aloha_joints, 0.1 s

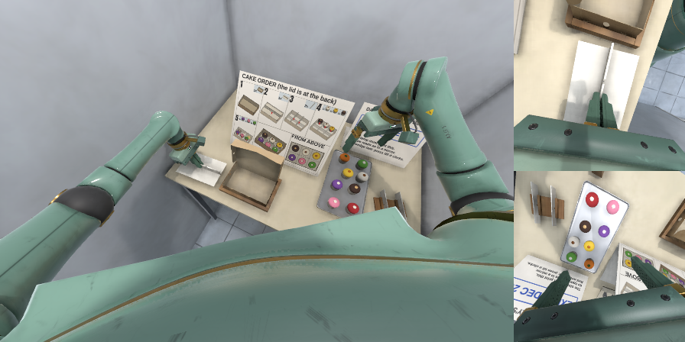R joints 12 49 3 117 162 164 127, 352 -406 218, 0 0 -100, 0 100 0, 110. L joints 48 17 -51 59 89 -103 117, 499 142 49, -13 -20 -97, -83 56 -1, 2. Torso joints 443. Base. Camera 99 -14 642, 47 -10 -88, -20 -98 0
[0.842, 0.290, -0.896, 1.032, 1.554, -1.790, 2.037, 0.02, 0.205, 0.848, 0.052, 2.050, 2.824, 2.862, 2.210, 1.00, 0.443, 0.000, 0.000, 0.000]

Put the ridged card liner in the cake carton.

[0.826, 0.369, -0.906, 1.264, 1.647, -1.912, 2.223, 0.00, 0.204, 0.848, 0.053, 2.051, 2.824, 2.862, 2.210, 1.00, 0.443, 0.000, 0.000, 0.000]
